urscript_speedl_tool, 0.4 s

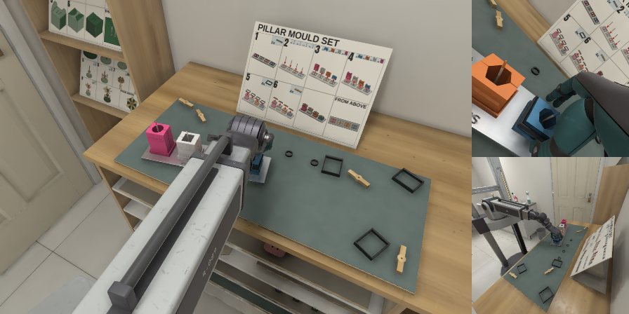R 26 649 591, -1 100 0, 27 0 96, 64, tips 15 7 123, 24 87 123, 7 86 123, -8 29 72, -17 31 64. Base. Camera 710, -2 74 67, 100 3 0

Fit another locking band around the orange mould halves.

speedl(in_tool([-0.117, 0.018, -0.068, -0.02, 0.01, 0.23]), a=5)
rq_move(82)
set_thumb([0.000, 0.003, 0.000])
set_index([0.000, 0.000, 0.000])
set_middle([0.000, 0.000, 0.000])
set_ring([0.000, 0.002, 0.010])
set_little([-0.001, 0.002, 0.002])
set_base([0.000, 0.000, 0.000])
